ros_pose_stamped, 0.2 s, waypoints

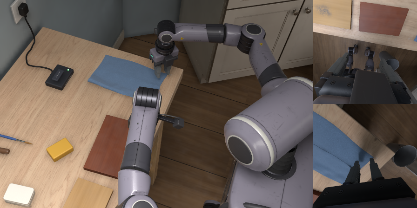R 481 -423 35, 0 0 -100, -68 -73 0, 30. L 403 -11 190, 0 0 -100, 0 -100 0, 94. Camera 217 584 1215, 16 -58 -80, -94 -34 6
right_pose: {position: {x: 0.4806, y: -0.4232, z: 0.0346}, orientation: {x: 0.930, y: -0.367, z: -0.002, w: 0.000}}
right_gripper: {position: 0.0303}
left_pose: {position: {x: 0.4034, y: -0.0110, z: 0.1902}, orientation: {x: 1.000, y: 0.000, z: 0.000, w: 0.000}}
left_gripper: {position: 0.0940}

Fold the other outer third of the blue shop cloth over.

right_pose: {position: {x: 0.4799, y: -0.4276, z: 0.0339}, orientation: {x: 0.909, y: -0.416, z: -0.001, w: 0.002}}
left_pose: {position: {x: 0.4033, y: -0.0110, z: 0.1902}, orientation: {x: 1.000, y: 0.000, z: 0.000, w: 0.000}}
